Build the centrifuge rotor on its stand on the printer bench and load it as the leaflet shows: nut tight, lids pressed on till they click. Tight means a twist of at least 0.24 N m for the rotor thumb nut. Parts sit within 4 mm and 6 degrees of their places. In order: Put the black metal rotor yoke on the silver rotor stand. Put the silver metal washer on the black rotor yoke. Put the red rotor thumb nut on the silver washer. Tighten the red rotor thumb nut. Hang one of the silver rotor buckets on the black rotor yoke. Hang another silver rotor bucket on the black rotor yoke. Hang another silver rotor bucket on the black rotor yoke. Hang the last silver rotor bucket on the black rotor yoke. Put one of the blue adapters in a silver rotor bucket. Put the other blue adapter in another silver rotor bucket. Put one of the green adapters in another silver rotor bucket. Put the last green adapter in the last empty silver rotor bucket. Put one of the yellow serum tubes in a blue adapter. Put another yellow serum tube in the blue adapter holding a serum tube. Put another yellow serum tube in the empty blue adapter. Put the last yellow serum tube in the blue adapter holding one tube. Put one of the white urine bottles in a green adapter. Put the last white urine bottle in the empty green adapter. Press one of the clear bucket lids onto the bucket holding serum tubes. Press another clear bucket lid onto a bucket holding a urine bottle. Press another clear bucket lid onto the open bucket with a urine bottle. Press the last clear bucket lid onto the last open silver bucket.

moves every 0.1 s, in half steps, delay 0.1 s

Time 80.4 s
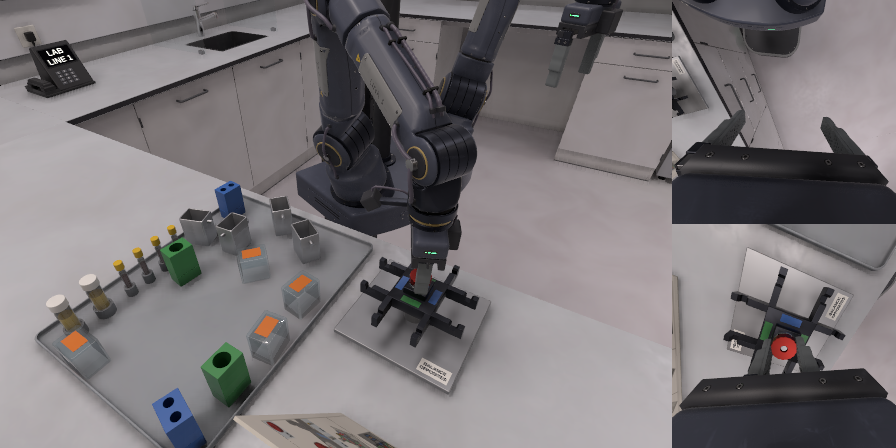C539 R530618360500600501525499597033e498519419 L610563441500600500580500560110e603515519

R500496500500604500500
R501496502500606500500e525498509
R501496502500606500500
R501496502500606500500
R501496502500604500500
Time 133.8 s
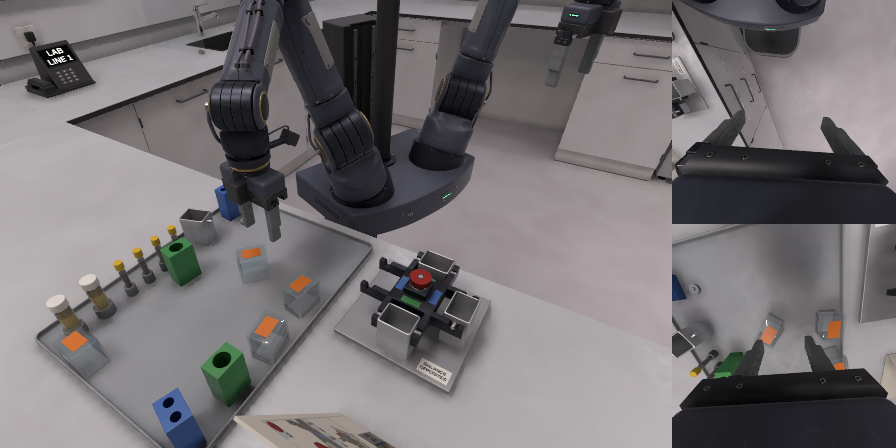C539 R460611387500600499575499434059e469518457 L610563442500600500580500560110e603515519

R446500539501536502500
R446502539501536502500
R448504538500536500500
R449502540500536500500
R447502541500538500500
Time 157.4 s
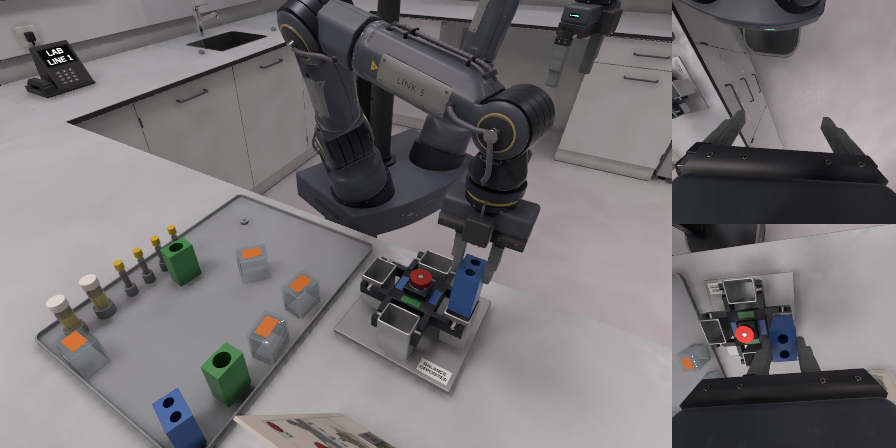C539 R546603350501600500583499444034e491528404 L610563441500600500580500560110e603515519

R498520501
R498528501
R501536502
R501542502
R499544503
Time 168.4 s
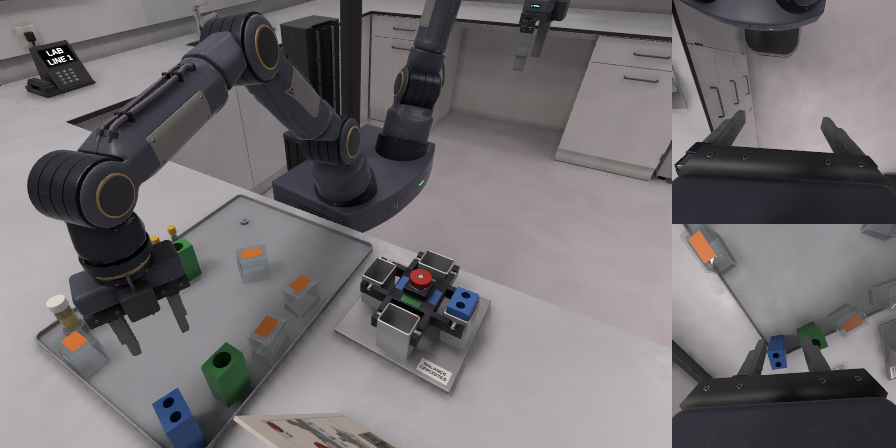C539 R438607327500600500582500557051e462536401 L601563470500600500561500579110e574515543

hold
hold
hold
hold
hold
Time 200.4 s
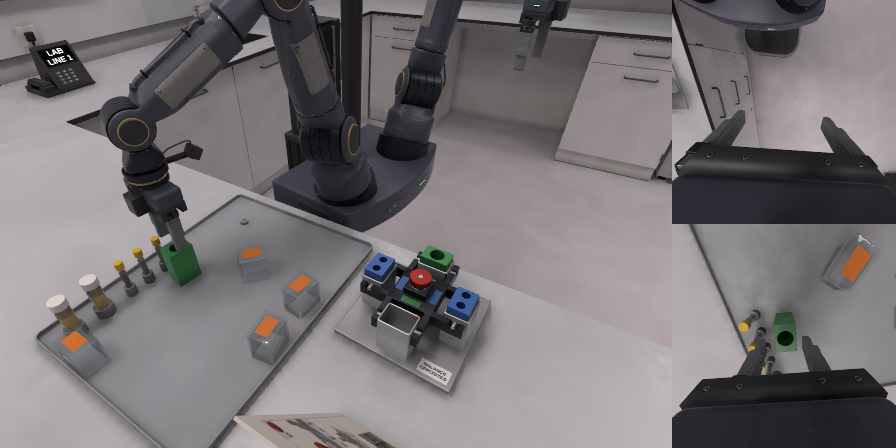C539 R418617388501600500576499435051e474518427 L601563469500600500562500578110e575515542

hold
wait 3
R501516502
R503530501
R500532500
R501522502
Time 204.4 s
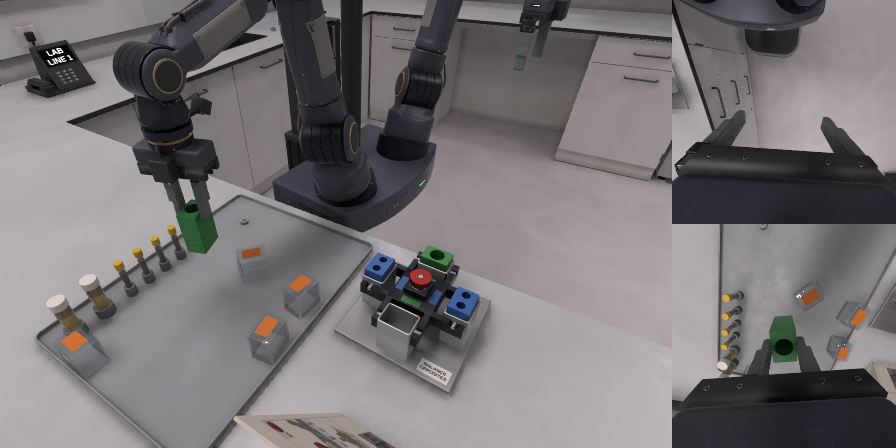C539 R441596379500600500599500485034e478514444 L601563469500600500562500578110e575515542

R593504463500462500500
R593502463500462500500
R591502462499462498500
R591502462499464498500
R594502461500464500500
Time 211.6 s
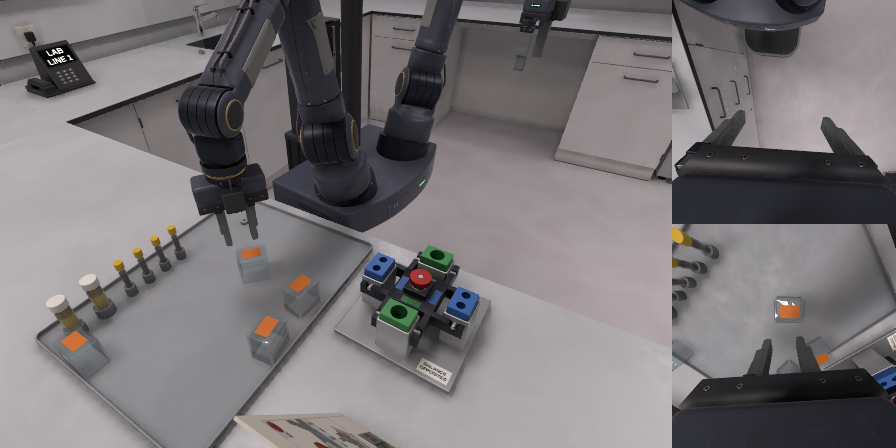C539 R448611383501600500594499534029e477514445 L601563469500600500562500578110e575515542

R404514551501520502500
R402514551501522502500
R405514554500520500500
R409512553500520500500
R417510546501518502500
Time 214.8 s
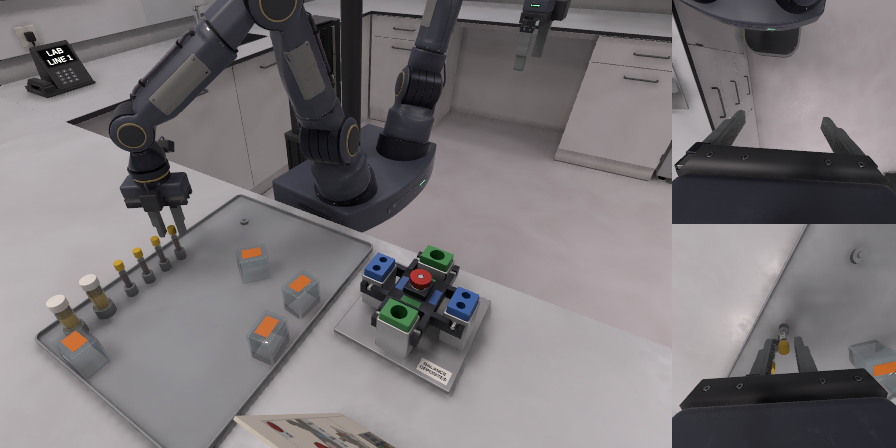C539 R412625403500600500600500507029e472520423 L601563469500600500562500578110e575515542

hold
R501498502500500500495
hold
R501498502500500500495
hold
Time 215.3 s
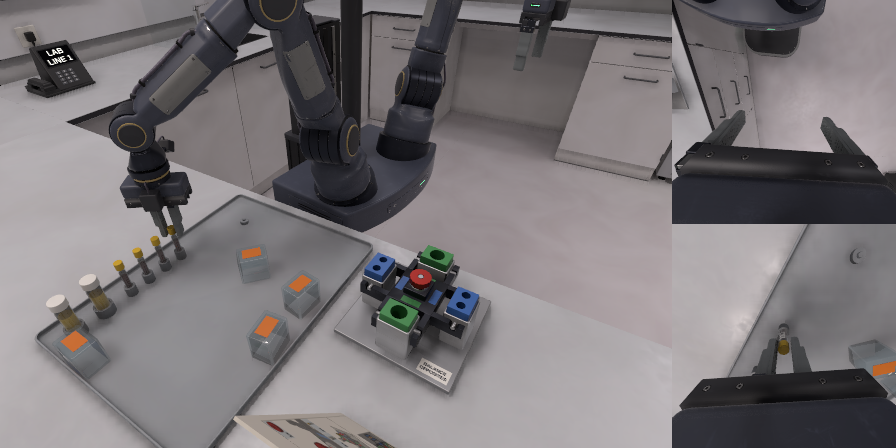C539 R412625403500600500600500507015e472520423 L601563469500600500562500578110e575515542

R501500502500500500495
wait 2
R501496502
R499480503
R499458503
R501436502500502500500
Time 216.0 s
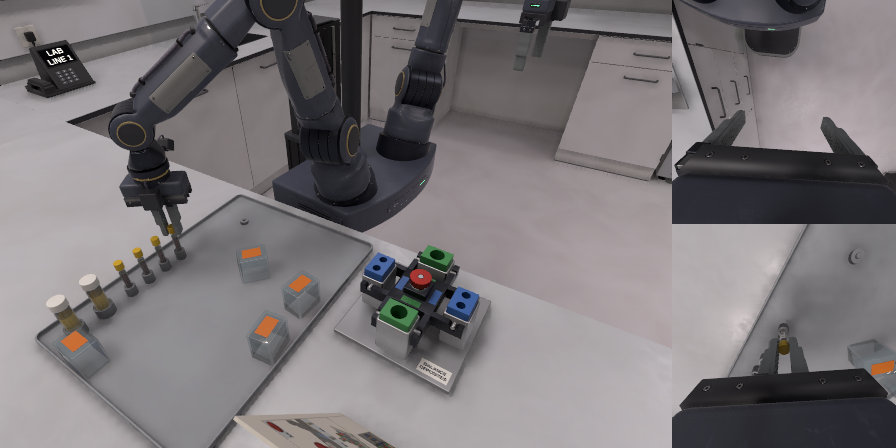C539 R412623403500600500600500507015e472519424 L601563469500600500562500578110e575515542

R503424501500504500500
R506434500500506500500
R506454498500506500500
R504476499
hold
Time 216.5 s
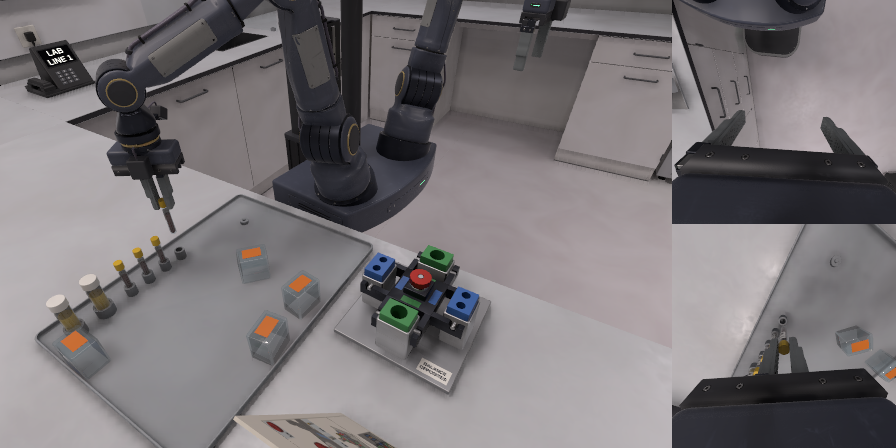C539 R412607403500600500600500503015e476515434 L601563469500600500562500578110e575515542

hold
hold
hold
R509482497500504500500
R523464492500506500500
R547454483500510500500
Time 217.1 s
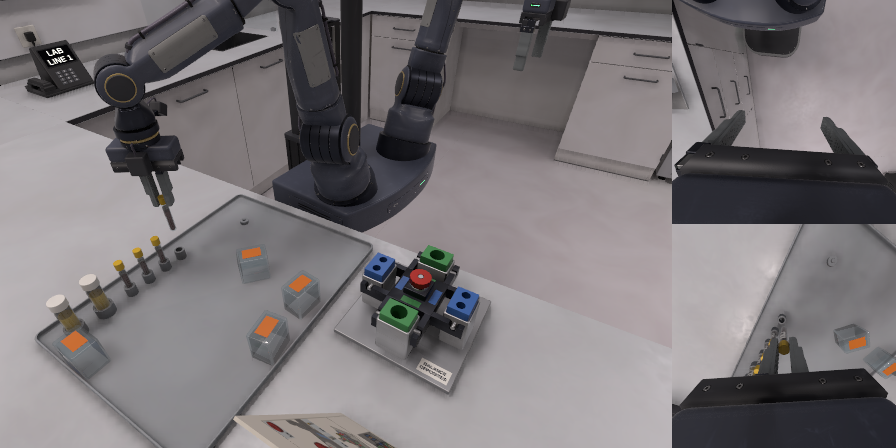C539 R414603402500600500600500501015e478514438 L601563469500600500562500578110e575515542

R569456474500514500500
R586470466500514500500e522494554
R597486462499514498500e519496540
R599496461499514498500
R599498461499512498500
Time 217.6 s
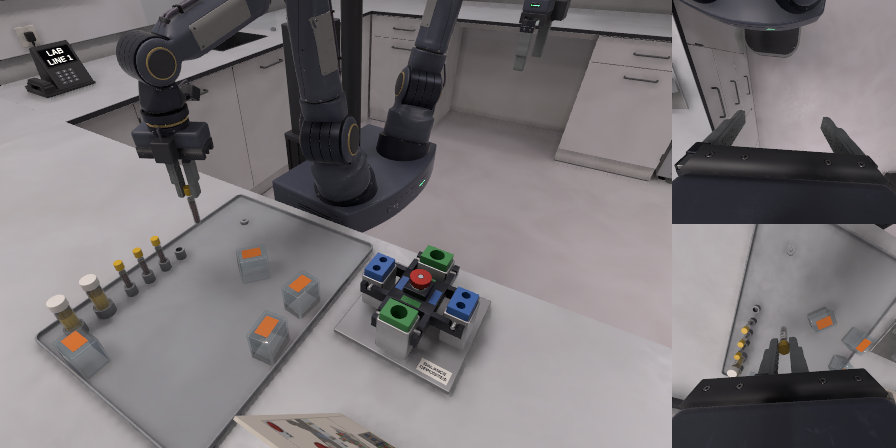C539 R433596394500600500599500490015e482513450 L601563469500600500562500578110e575515542

R599498461499512498500
R602500460499512498500
R601500461499512498500
R601500461499514498500
R602500460499514498500
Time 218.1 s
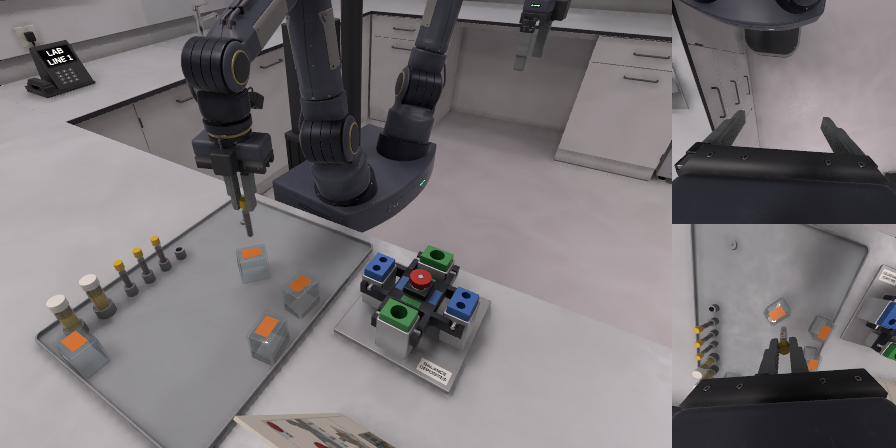C539 R460596383500600500598500479015e482513454 L601563469500600500562500578110e575515542

R601498461499512498500
R600498459499512498500
R597498458499512498500
R600498459500514500500
R601498461500514500500
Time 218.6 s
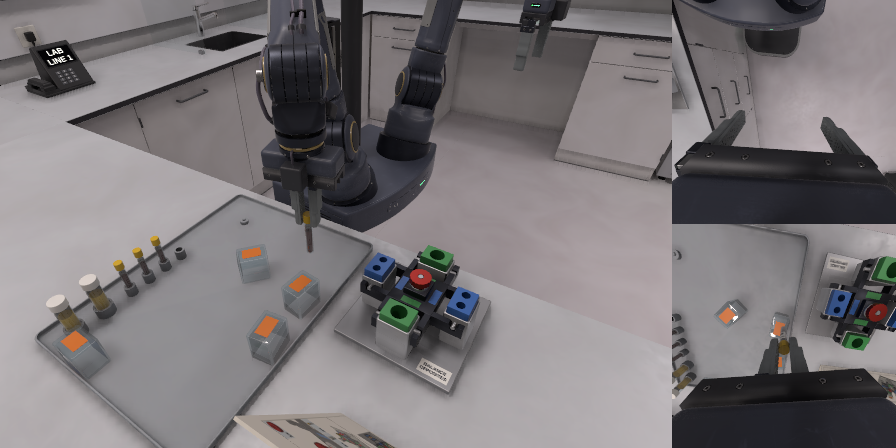C539 R487595371500600500594500467015e478513445 L601563469500600500562500578110e575515542

R601498461499512498500
R600498459497512499500
R598498460497514499500
R596498460499514498500
R599498461499512498500e511542402
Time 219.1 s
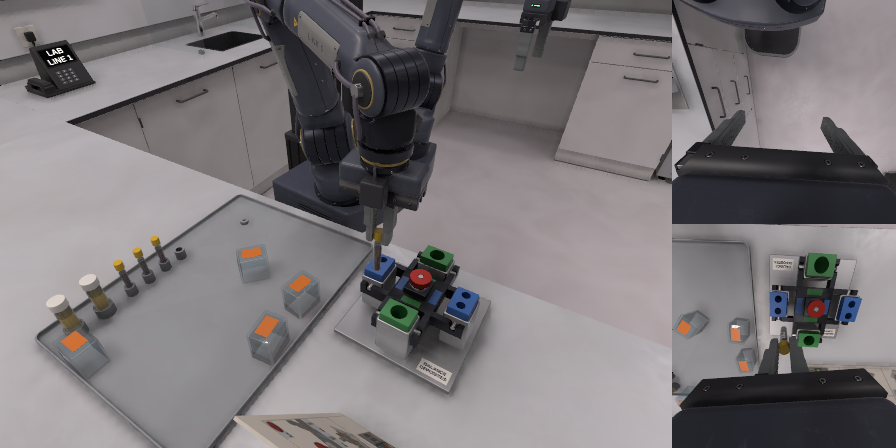C539 R515595360500600500590500455015e474519424 L601563469500600500562500578110e575515542

R597500462500512500500e523546406
R586508466500512500500e534542419
R575514472499510498500
R553516482497506499500
R533514490497504499500
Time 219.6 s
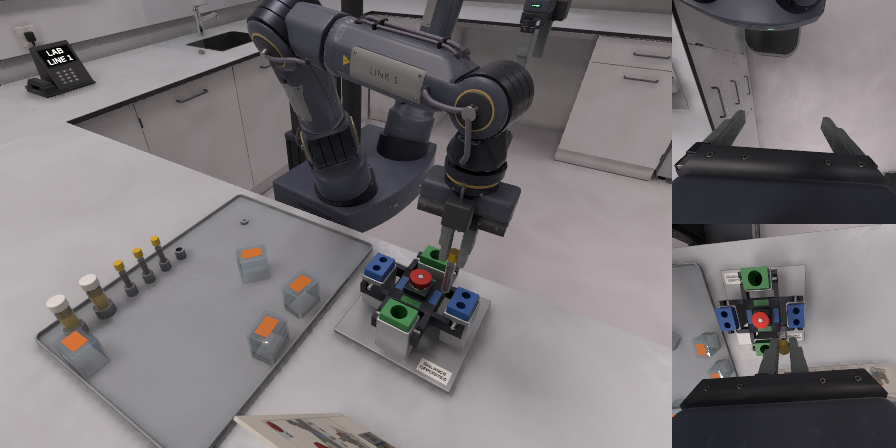C539 R540597349500600501584500446015e481530401 L601563469500600500562500578110e575515542

R514506497
hold
hold
hold
hold
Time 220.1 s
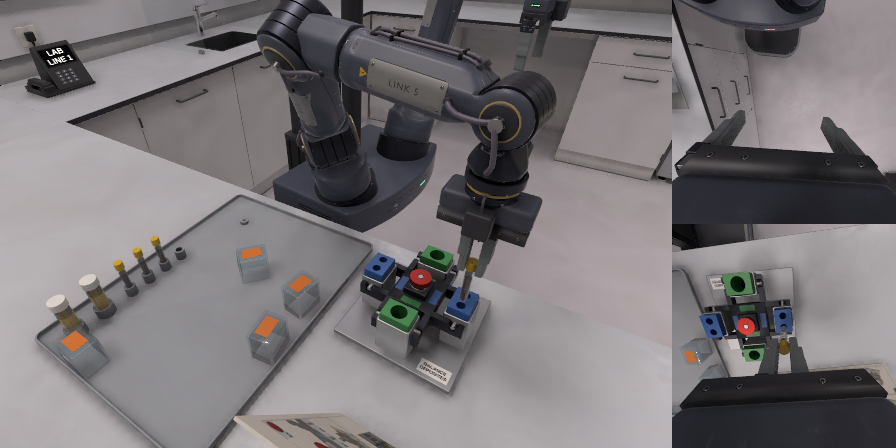C539 R544599348500600500583499444015e484532398 L601563469500600500562500578110e575515542

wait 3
R498504501
R498512501
R498516501
R499516503
R499518503
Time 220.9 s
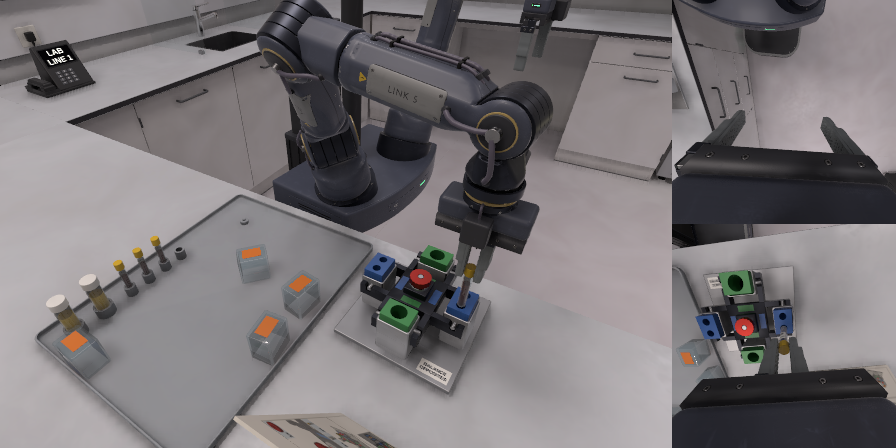C539 R544602347500600500583500444015e484532397 L601563469500600500562500578110e575515542

R499524503
R501532502
R500536500
R498536501
R499532503
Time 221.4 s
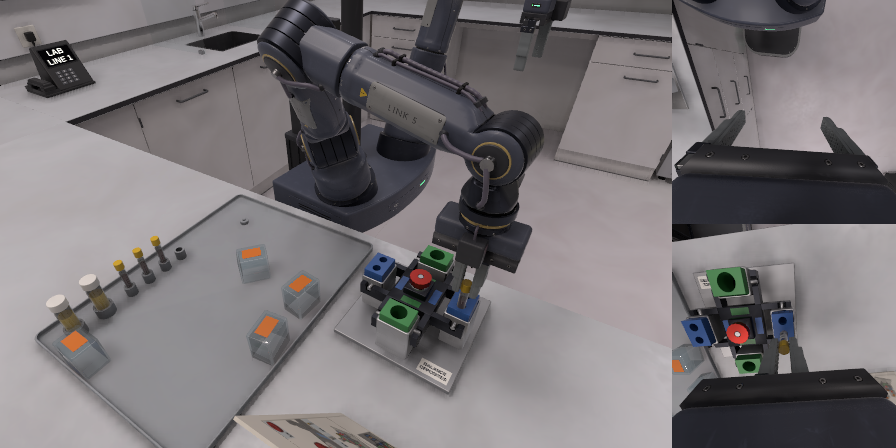C539 R544610347500600500583500444015e484534396 L601563469500600500562500578110e575515542

R499524503
R499516503
hold
hold
hold
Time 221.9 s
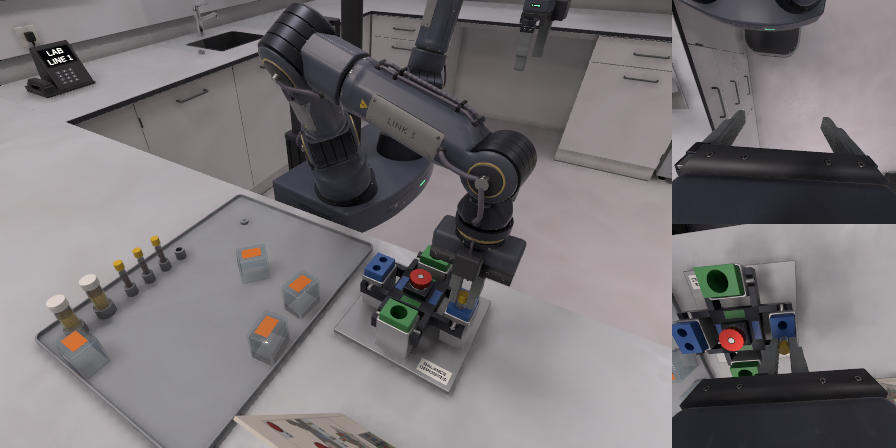C539 R544615347500600500583499444015e485535394 L601563469500600500562500578110e575515542

hold
hold
hold
R499500503500500500514
R499500503500500500512
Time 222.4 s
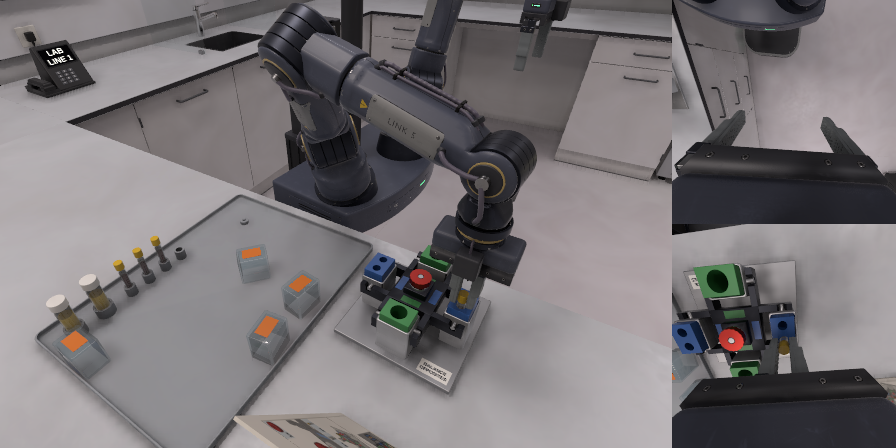C539 R544615347500600500583499444015e485535394 L601563469500600500562500578110e575515542

hold
hold
hold
hold
R501488502
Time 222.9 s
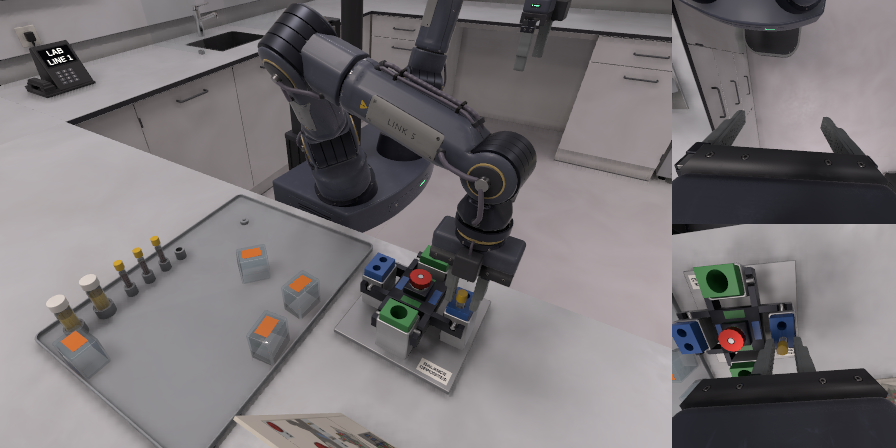C539 R544616347500600500583500444027e485535394 L601563469500600500562500578110e575515542

R501468504e496498501
R493446505500500500503
R477430508
R456438518
R428460529
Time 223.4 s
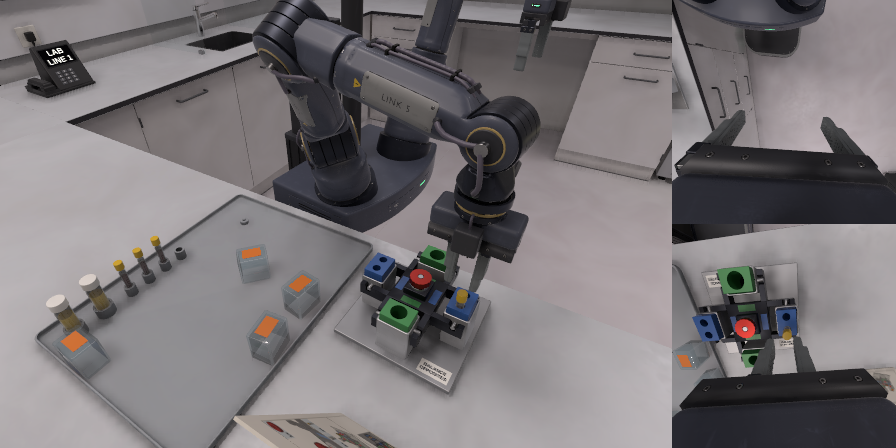C539 R539602349500600500583499444030e481530401 L601563469500600500562500578110e575515542

R408486534
R401502537
R399510537
R399514537
R396514536
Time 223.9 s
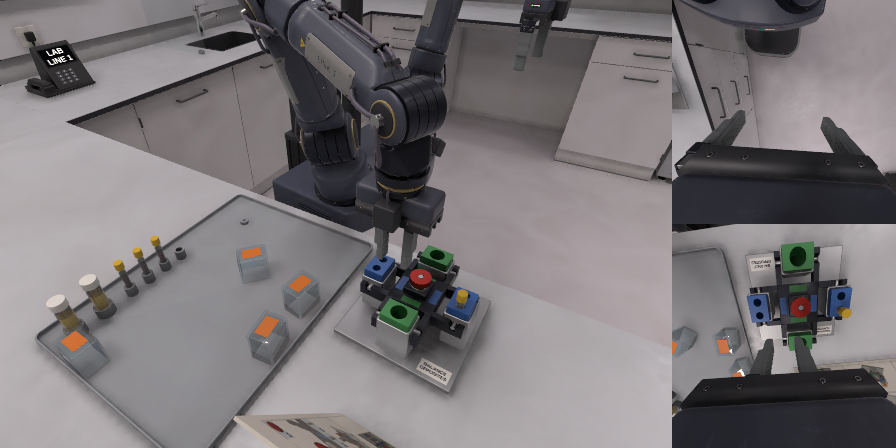C539 R512603359501600500583499444030e474519422 L601563469500600500562500578110e575515542

R394512537
R394510537
R394510537
R396512536
R395512539
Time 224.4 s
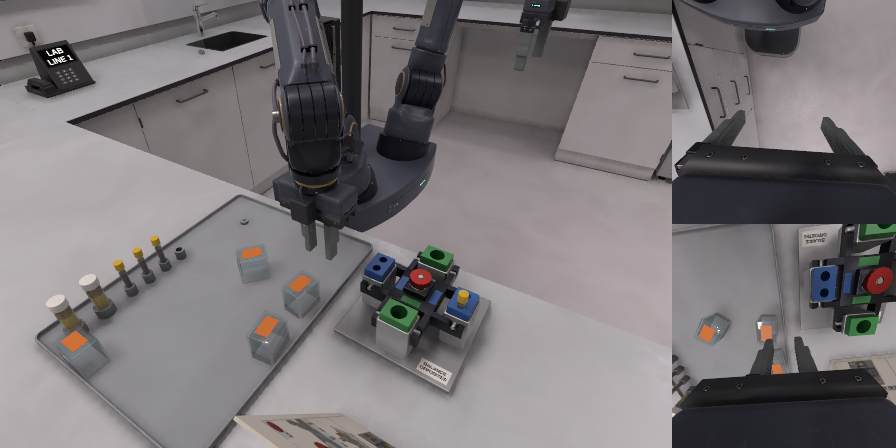C539 R484606368501600500583499444030e477514439 L601563469500600500562500578110e575515542

R397512538
R396512536
R396512536e516498503
R398514536
R396514536
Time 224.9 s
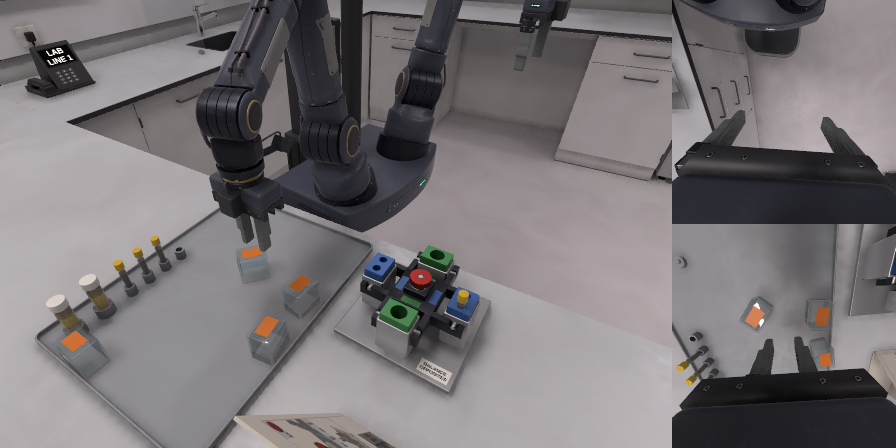C539 R458610377501600500583499444030e481513442 L601563469500600500562500578110e575515542

R396514536
R394514537
R396514536
R396512536
R398512536
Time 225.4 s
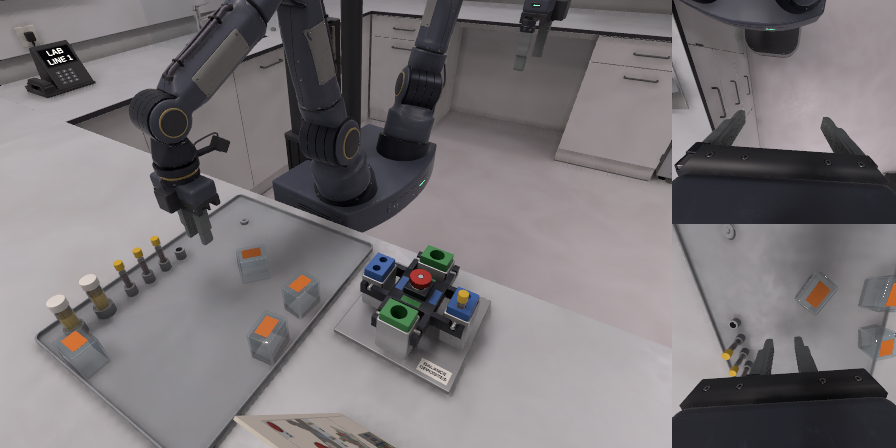C539 R430614387501600500583499444030e478515435 L601563469500600500562500578110e575515542

R405510533
R415510529
R431508526
R455506517
R474502512
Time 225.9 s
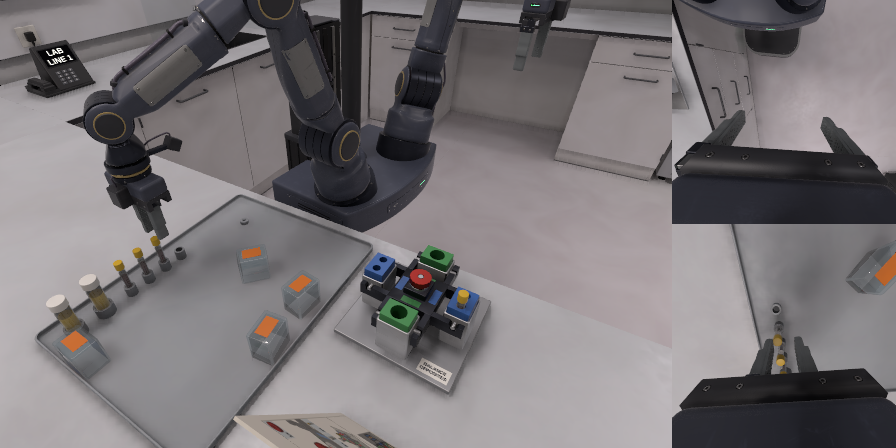C539 R407617394501600500583499444030e469521423 L601563469500600500562500578110e575515542

R489500506
hold
R501498502
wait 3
R503498501
hold
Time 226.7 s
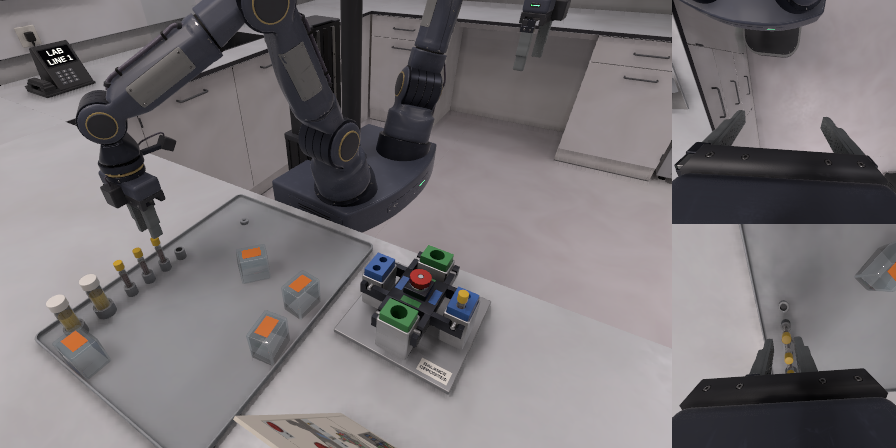C539 R405617395500600500583500444030e469521422 L601563469500600500562500578110e575515542

hold
R500500500
hold
hold
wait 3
R503508501
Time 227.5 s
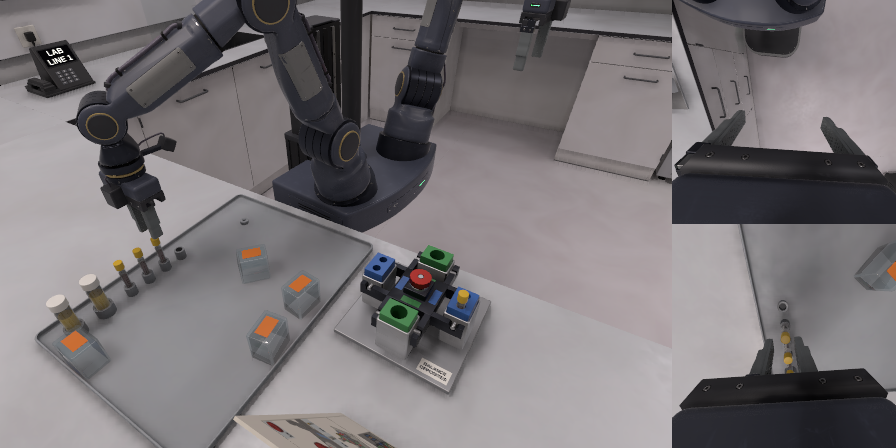C539 R406617395500600500583500444030e469521422 L601563469500600500562500578110e575515542

R504520500
R504526499
R502526499
R501524502
R501516502
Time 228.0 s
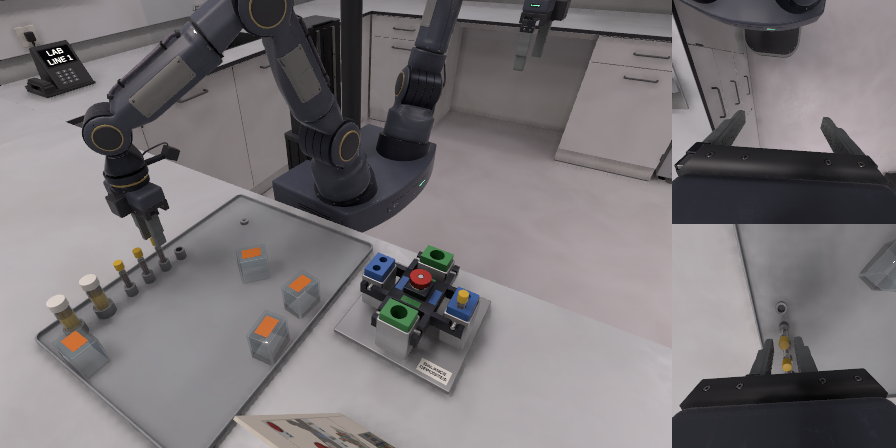C539 R406622394500600500583500444030e467522421 L601563469500600500562500578110e575515542

R501506502
R501500502
R501498502500500500495
hold
hold
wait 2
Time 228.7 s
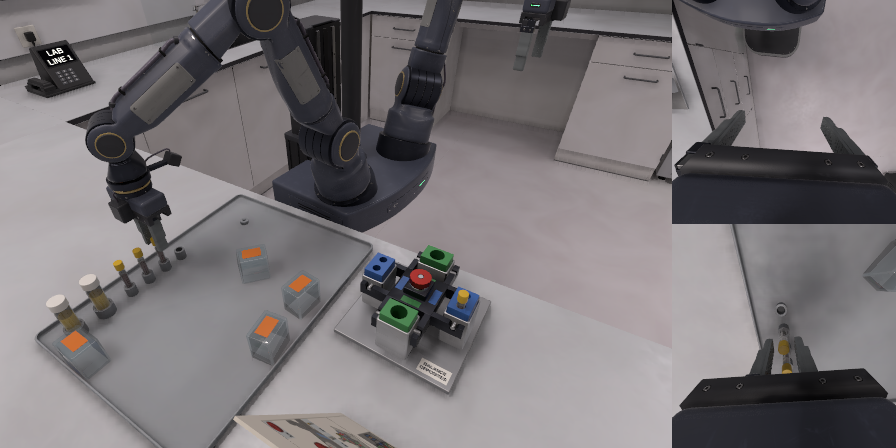C539 R406625394500600500583500444030e466523420 L601563469500600500562500578110e575515542

R501498502498500501495
hold
R499498503500500500495
hold
R501500502500500500495
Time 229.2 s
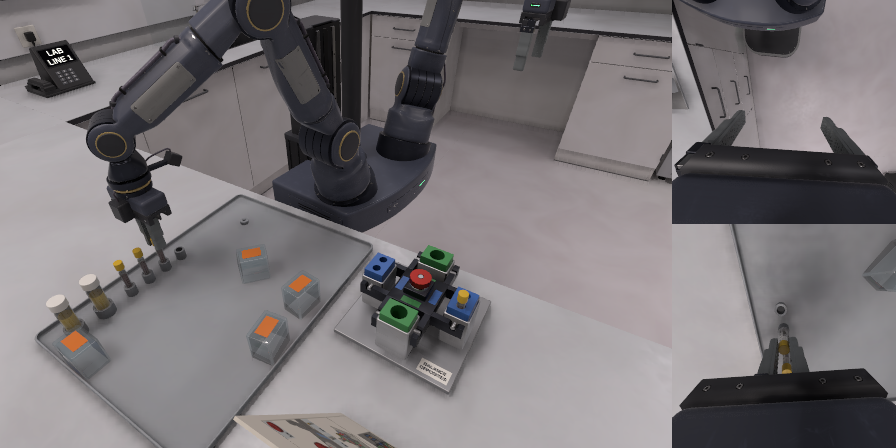C539 R406625394500600500583500444015e466523420 L601563469500600500562500578110e575515542

hold
hold
R501496502
R501480502
R499458503
R501434502
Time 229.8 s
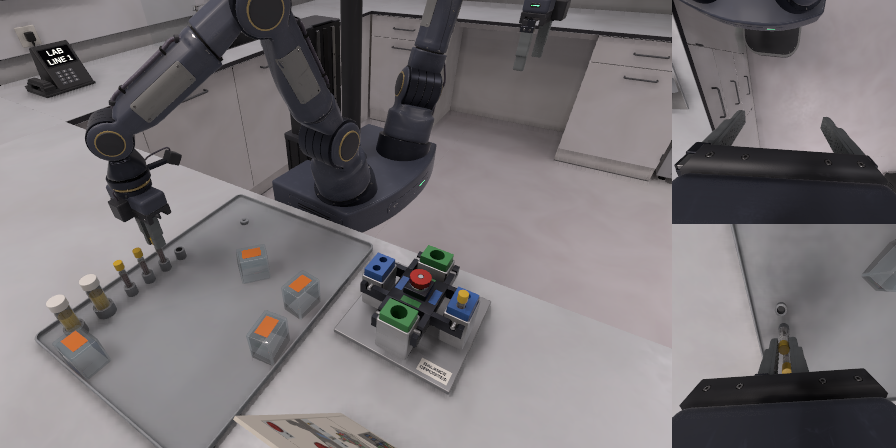C539 R406623394500600500583500444015e467522420 L601563469500600500562500578110e575515542

R503422501
R505432502
R507454502
R506476500
hold
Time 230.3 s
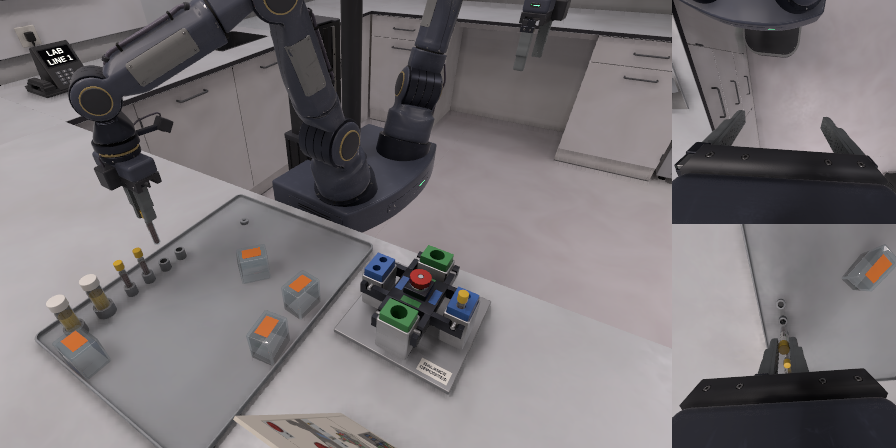C539 R407606394500600500583500444015e473518427 L601563469500600500562500578110e575515542

hold
hold
hold
R508484499
R521468494
R548460486
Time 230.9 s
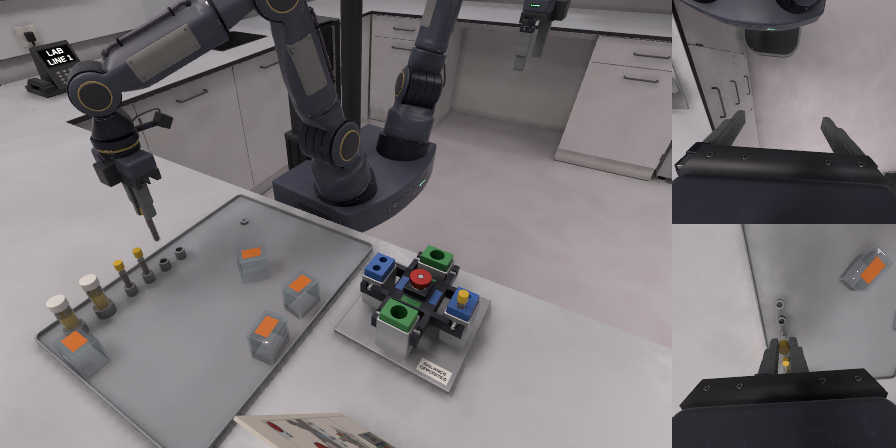C539 R408605394500600500583500444015e473518427 L601563469500600500562500578110e575515542

R572464482
R590474478
R597486475e534488545
R598490472e529490538
R598490472e522492537
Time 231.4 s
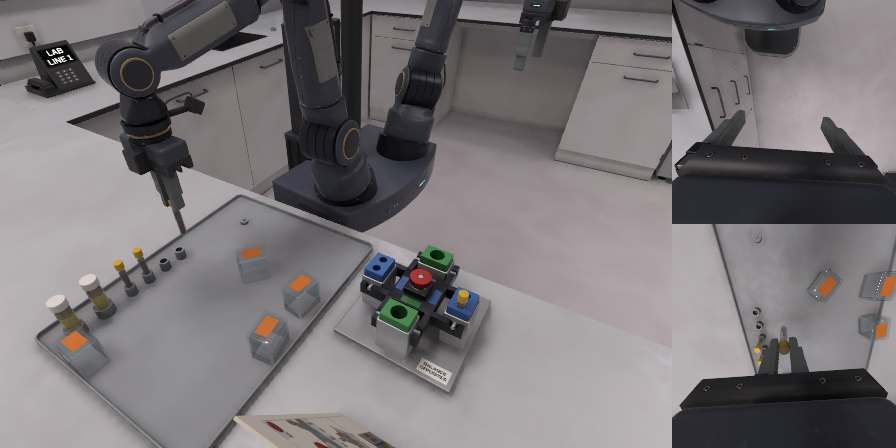C539 R430597387500600500583500444015e483513441 L601563469500600500562500578110e575515542

R599490474e517494534
R601490473
R603490473
R599490474
R600490471
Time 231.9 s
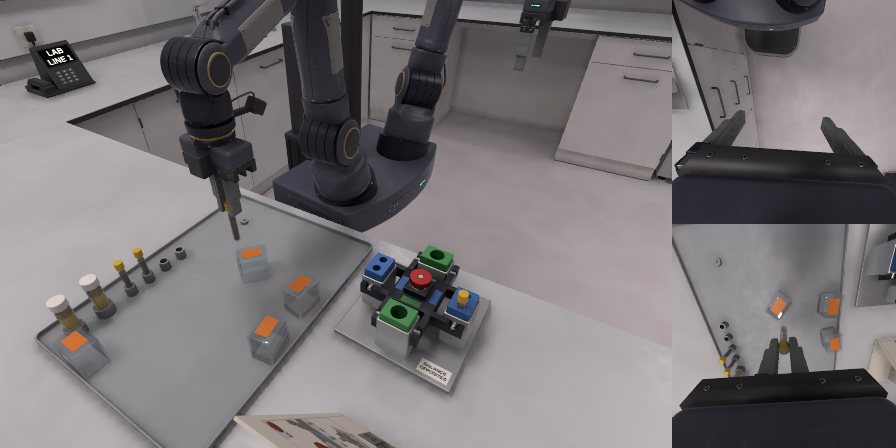C539 R454595380500600500583500444015e486512448 L601563469500600500562500578110e575515542

R596490471
R598490472
R599490474
R599490474
R601488473
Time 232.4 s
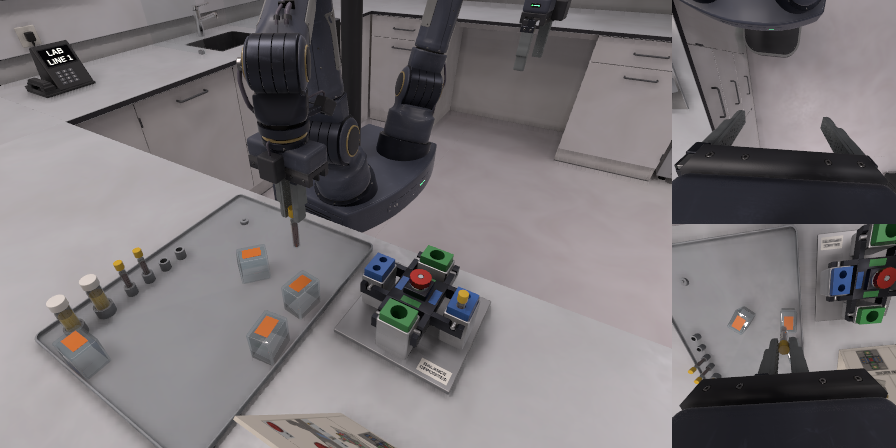C539 R482592372500600500583500444015e483513448 L601563469500600500562500578110e575515542

R601490473
R600492471
R598492472
R598492472
R594500472
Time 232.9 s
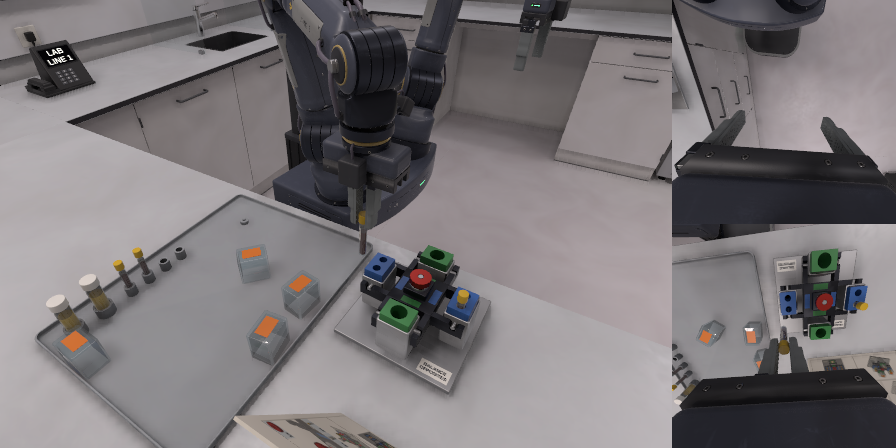C539 R509590364500600500583500444015e476516433 L601563469500600500562500578110e575515542

R598508470e489548389
R597518473e504554390
R591524475
R582528478
R568530483
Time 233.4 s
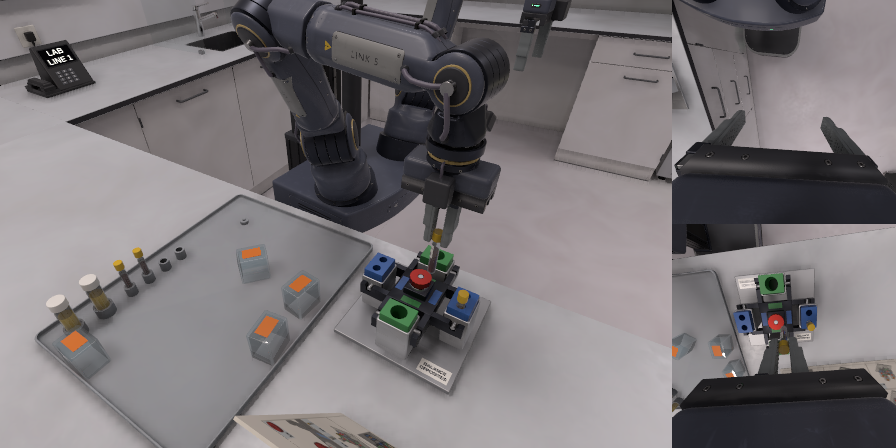C539 R535593356500600500583500444015e475528405 L601563469500600500562500578110e575515542

R547524489
R528514494
R512506498
hold
R499498503
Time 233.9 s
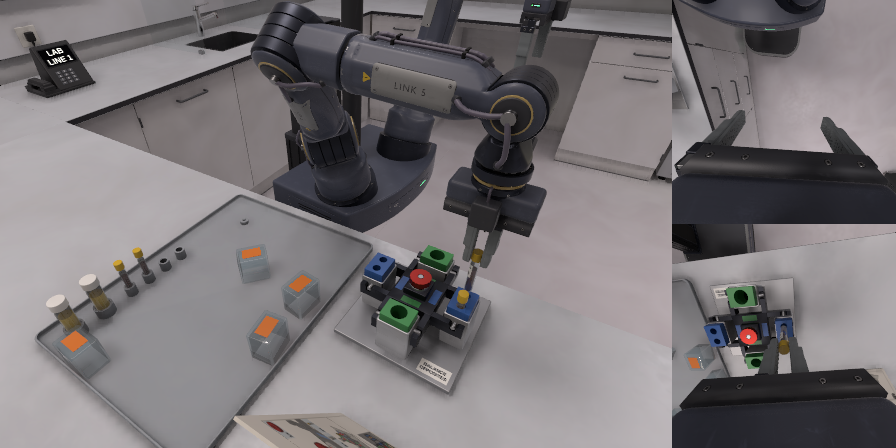C539 R547599352500600500583500444015e482534395 L601563469500600500562500578110e575515542

hold
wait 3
R498498505
hold
hold
hold
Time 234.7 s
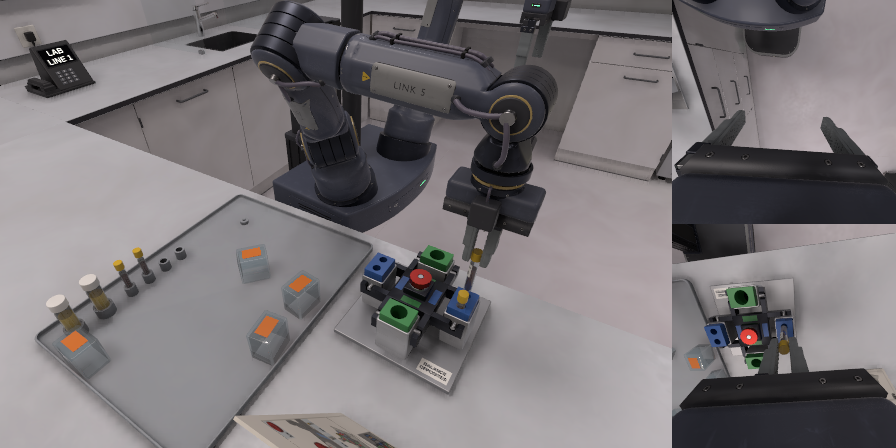C539 R547599353500600500583500444015e482534396 L601563469500600500562500578110e575515542

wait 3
R498504501
R500512500
R500516500
R499516503
R497518503
R499524503
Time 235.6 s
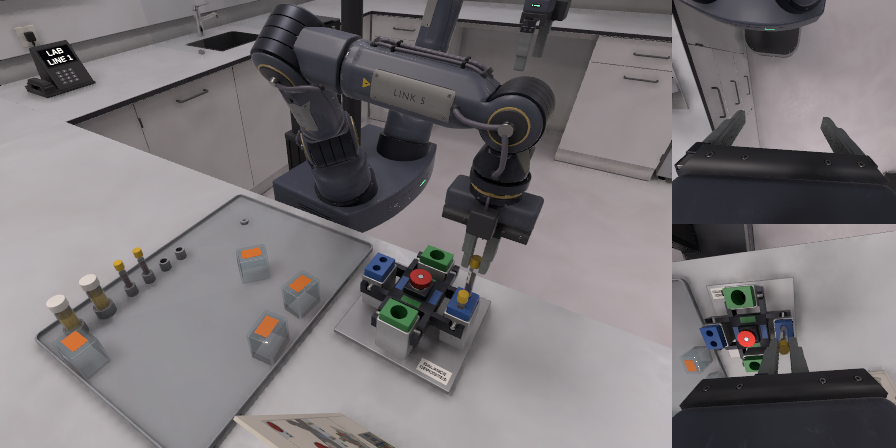C539 R547602352500600500583500444015e482535395 L601563469500600500562500578110e575515542

R501532502e499514485
R499538503
R499538503
R499532503
R499522503
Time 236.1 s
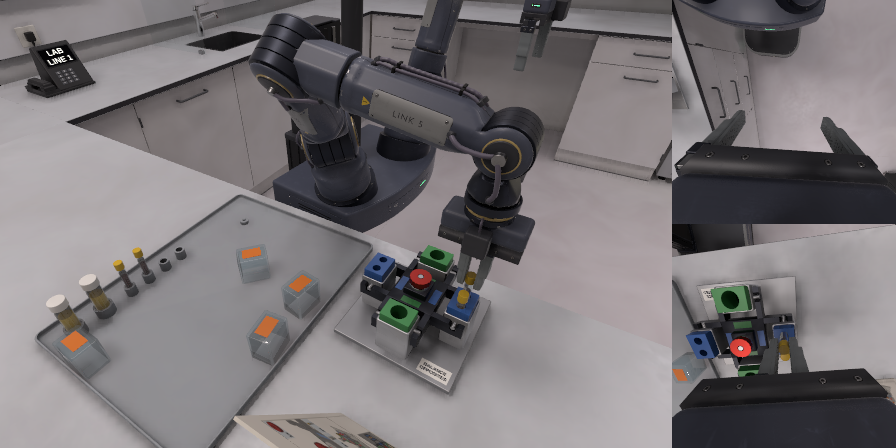C539 R547611352500600500583500444015e481537392 L601563469500600500562500578110e575515542

R501516502
hold
hold
R499500503
hold
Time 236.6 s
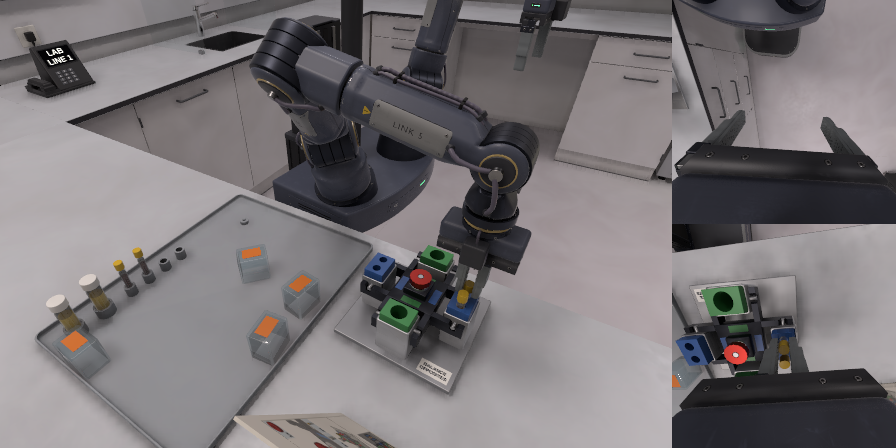C539 R547615352500600499583500444015e482538391 L601563469500600500562500578110e575515542

hold
hold
hold
hold
R499500503500500500515
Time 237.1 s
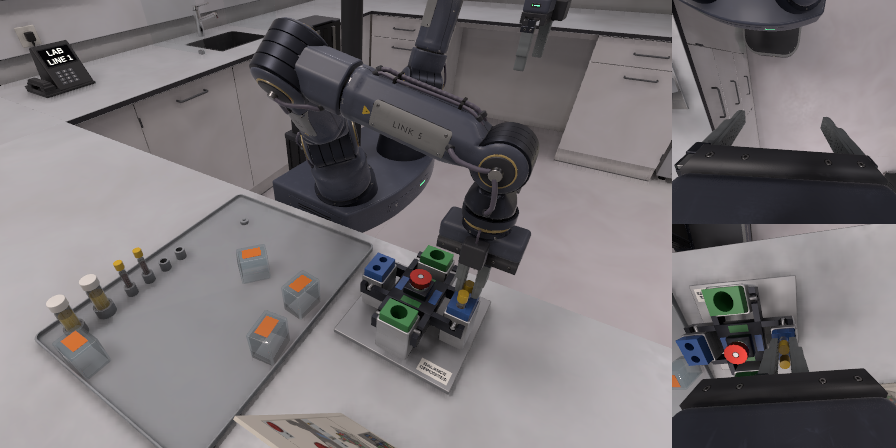C539 R547615352500600500583500444015e481538391 L601563469500600500562500578110e575515542

R499500503500500500512
hold
hold
hold
hold
